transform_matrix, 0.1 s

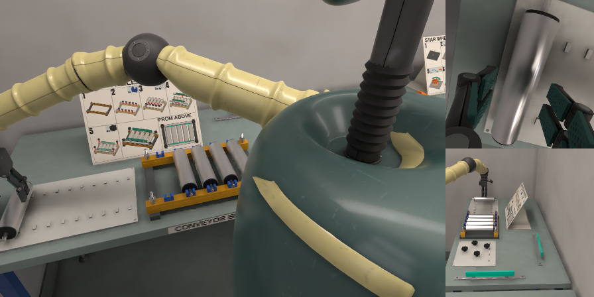R 871 268 75, 0 0 -100, -54 -84 0, 66. Base. Camera -18 331 659, 55 -62 -56, -75 -66 -2
matrix: 0.841 -0.541 0.000 0.871 -0.541 -0.841 0.002 0.268 -0.001 -0.001 -1.000 0.075; gripper: 0.066
base: 0.000 0.000 0.000

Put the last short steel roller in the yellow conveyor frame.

matrix: 0.841 -0.541 0.000 0.870 -0.541 -0.841 0.002 0.267 -0.001 -0.002 -1.000 0.062
